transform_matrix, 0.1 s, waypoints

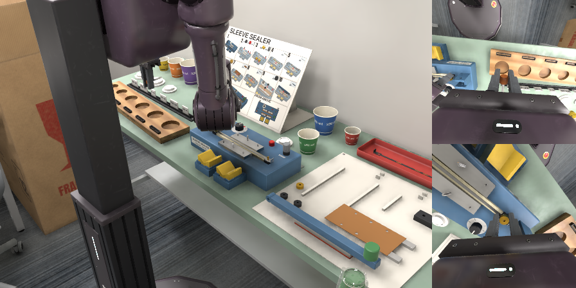R 335 71 83, 0 -1 -100, -69 72 -1, 21. L 248 295 198, 0 0 -100, 5 100 0, 17. Base. Camera -479 -870 779, 56 65 -52, 73 -68 -6
right matrix: -0.725 -0.689 0.001 0.335 -0.689 0.725 -0.007 0.071 0.004 -0.005 -1.000 0.083; gripper: 0.021
left matrix: -0.999 0.054 -0.003 0.248 0.054 0.999 -0.004 0.295 0.003 -0.004 -1.000 0.198; gripper: 0.017
base: 0.000 0.000 0.000

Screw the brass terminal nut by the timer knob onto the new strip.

right matrix: -0.716 -0.698 0.002 0.335 -0.698 0.716 -0.005 0.072 0.002 -0.005 -1.000 0.082; gripper: 0.029
left matrix: -0.999 0.044 0.002 0.248 0.044 0.999 0.000 0.295 -0.002 0.000 -1.000 0.198; gripper: 0.000
